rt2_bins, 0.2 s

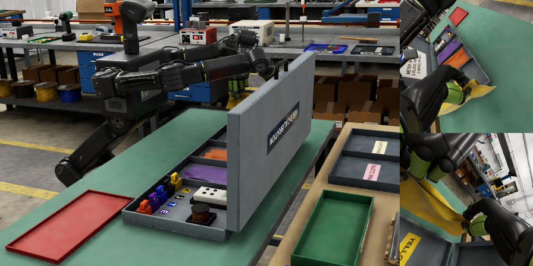R 648 37 158, 28 16 -95, 0 99 17, 0, tips 15 42 123, 24 58 125, 6 57 125, -10 43 56, -22 42 51. L 477 39 157, 5 11 -99, 1 99 11, 0, tips 18 -46 121, 23 -61 125, 5 -59 125, -10 -43 56, -22 -42 51. Base. Camera 1189 -1685 679, -43 84 -34, 90 44 -5

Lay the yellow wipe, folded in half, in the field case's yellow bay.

0 145 132 120 132 125 127 255 128 126 129 128 129 128 127 129 128 128 128 128 128 128 128 144 132 121 133 128 130 255 128 128 128 128 128 128 128 128 128 128 128 128 128 128 128 128 128 128
